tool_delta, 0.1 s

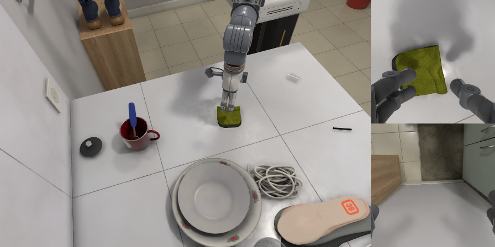R -361 439 959, 0 100 0, 29 0 -96, 126, tips 0 -75 146, 12 74 147, -12 74 147. L 110 634 522, 0 100 -1, 30 1 96, 40, tips 0 29 146, 12 -28 147, -12 -28 147. Camera 696, -5 82 57, 100 6 0

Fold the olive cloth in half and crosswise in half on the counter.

R500500500500500500500 L500499489499500536501t500500500i500500500m500500500
